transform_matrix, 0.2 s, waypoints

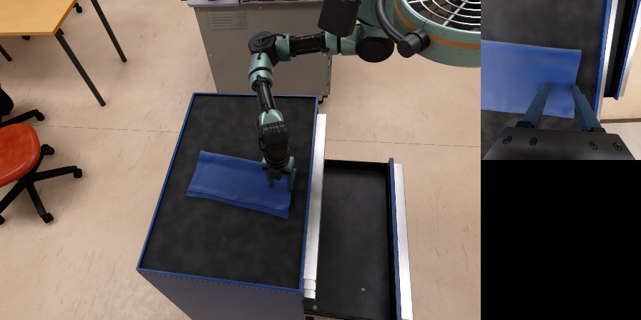R 437 47 987, 0 0 -100, -60 80 0, 46. Camera 748 535 1971, -23 -53 -82, -81 57 -15
matrix: -0.800 -0.600 0.000 0.437 -0.600 0.800 0.000 0.047 0.000 0.000 -1.000 0.987; gripper: 0.046

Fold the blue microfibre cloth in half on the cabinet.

matrix: -0.803 -0.596 0.001 0.438 -0.596 0.803 0.000 0.047 -0.001 -0.001 -1.000 0.980
